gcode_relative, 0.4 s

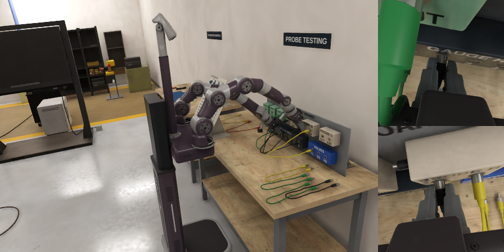R 670 -207 210, 55 0 -84, 0 -100 0, 13. L 670 19 96, 64 0 -77, 0 -100 0, 13. Base. Camera -358 -1502 867, 24 90 -35, 95 -29 -10

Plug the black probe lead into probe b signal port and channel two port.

T1 G91 G1 X-1.4 Y-0.2 Z0.1 A-0.2 B-0.2 C-0.1 S28.3
T2 G91 G1 X-0.5 Y0.6 Z0.5 A0.1 B0.0 C0.2 S28.4
M100 (base) -0.3 0.0 0.0
